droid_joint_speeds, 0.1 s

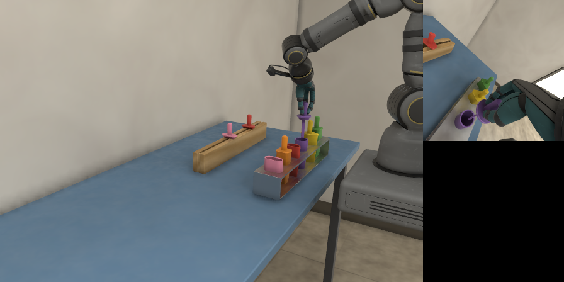R joints -24 -2 -17 125 -38 74 123, 357 -72 195, 0 -1 -100, -17 -99 1, 9, tips 13 29 104, 20 50 106, 5 52 105. Torso joints 587. Base. Camera 6 1024 452, 50 -81 -30, -85 -53 1

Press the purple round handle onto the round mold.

[0.01, 0.12, -0.02, -0.09, 0.07, 0.03, -0.10, 1.00, -0.010, -0.020, 0.002, 0.000, 0.000, 0.000, 0.000, 0.000, 0.000, 0.000, 0.000, 0.000, 0.00]
